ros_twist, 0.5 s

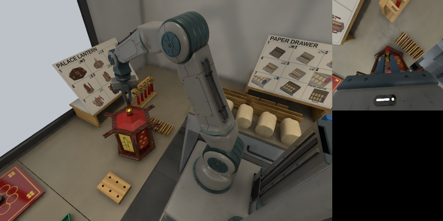R 560 -96 1019, 0 0 -100, -72 -70 0, 14. Base. Camera 101 339 1525, 34 -63 -70, -87 -49 1

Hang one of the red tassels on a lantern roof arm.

twist: {linear: {x: -0.011, y: 0.010, z: -0.004}, angular: {x: 0.00, y: 0.00, z: 0.00}}
gripper: {position: 0.000}
cmd_vel: {linear: {x: 0.000, y: 0.000}, angular: {z: 0.000}}
